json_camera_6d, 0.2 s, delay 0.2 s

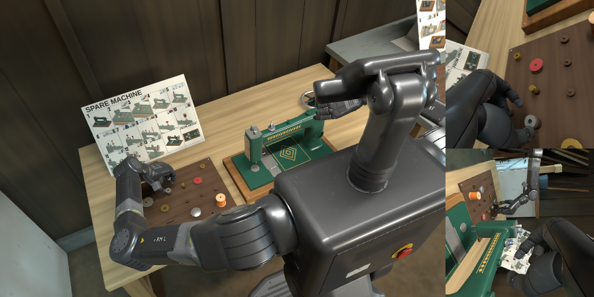R 321 -110 1073, -48 11 87, -79 37 -48, 10, tips 15 29 124, 15 64 125, 6 43 75, -10 40 66, -22 39 59. L -206 139 1213, 8 66 75, -62 62 -48, 18, tips 15 -23 125, 15 -70 126, 6 -43 74, -10 -41 66, -21 -39 60. Base. Camera 1036, -8 -66 -75
{"right": {"position": [0.321, -0.110, 1.073], "rotation": [0.371, 0.924, 0.092, -0.795, 0.367, -0.483], "gripper": 0.010, "thumb": [0.015, 0.029, 0.124], "index": [0.015, 0.064, 0.125], "middle": [0.006, 0.043, 0.075], "ring": [-0.010, 0.040, 0.066], "little": [-0.022, 0.039, 0.059]}, "left": {"position": [-0.206, 0.139, 1.213], "rotation": [0.782, 0.423, -0.458, -0.619, 0.618, -0.485], "gripper": 0.018, "thumb": [0.015, -0.023, 0.125], "index": [0.015, -0.070, 0.126], "middle": [0.006, -0.043, 0.074], "ring": [-0.010, -0.041, 0.066], "little": [-0.021, -0.039, 0.060]}, "base": [0.000, 0.000, 0.000]}

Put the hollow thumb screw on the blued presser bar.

{"right": {"position": [0.320, -0.110, 1.073], "rotation": [0.371, 0.924, 0.092, -0.795, 0.367, -0.483], "gripper": 0.010, "thumb": [0.015, 0.030, 0.124], "index": [0.015, 0.065, 0.126], "middle": [0.006, 0.043, 0.075], "ring": [-0.010, 0.040, 0.065], "little": [-0.022, 0.039, 0.059]}, "left": {"position": [-0.208, 0.144, 1.220], "rotation": [0.783, 0.425, -0.455, -0.618, 0.619, -0.486], "gripper": 0.018, "thumb": [0.015, -0.023, 0.125], "index": [0.015, -0.070, 0.126], "middle": [0.006, -0.044, 0.074], "ring": [-0.010, -0.041, 0.066], "little": [-0.022, -0.039, 0.060]}, "base": [0.000, 0.000, 0.000]}
